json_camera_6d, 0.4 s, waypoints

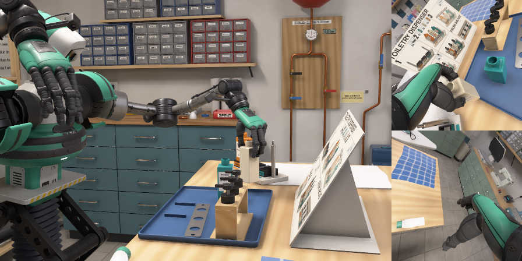R -243 -28 829, 3 99 16, 68 10 -73, 96, tips 15 -12 123, 21 106 124, 4 106 125, -13 107 122, -28 104 102. L 166 66 1440, 2 99 16, -60 -11 79, 39, tips 15 -19 124, 23 -73 125, 6 -73 126, -10 -42 56, -22 -41 52. Camera 435, -2 -99 -16
{"right": {"position": [-0.243, -0.028, 0.829], "rotation": [0.734, -0.130, 0.666, 0.678, 0.103, -0.728], "gripper": 0.096, "thumb": [0.015, -0.012, 0.123], "index": [0.021, 0.106, 0.124], "middle": [0.004, 0.106, 0.125], "ring": [-0.013, 0.107, 0.122], "little": [-0.028, 0.104, 0.102]}, "left": {"position": [0.166, 0.066, 1.440], "rotation": [-0.801, 0.114, -0.587, -0.598, -0.115, 0.793], "gripper": 0.039, "thumb": [0.015, -0.019, 0.124], "index": [0.023, -0.073, 0.125], "middle": [0.006, -0.073, 0.126], "ring": [-0.010, -0.042, 0.056], "little": [-0.022, -0.041, 0.052]}}

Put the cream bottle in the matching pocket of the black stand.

{"right": {"position": [-0.243, -0.028, 0.829], "rotation": [0.734, -0.130, 0.666, 0.678, 0.102, -0.728], "gripper": 0.096, "thumb": [0.015, -0.012, 0.123], "index": [0.021, 0.106, 0.124], "middle": [0.004, 0.106, 0.125], "ring": [-0.013, 0.107, 0.122], "little": [-0.028, 0.104, 0.102]}, "left": {"position": [0.181, 0.039, 1.515], "rotation": [-0.418, 0.159, -0.895, -0.908, -0.043, 0.416], "gripper": 0.024, "thumb": [0.016, -0.040, 0.119], "index": [0.022, -0.062, 0.123], "middle": [0.006, -0.062, 0.123], "ring": [-0.011, -0.042, 0.056], "little": [-0.021, -0.040, 0.052]}}
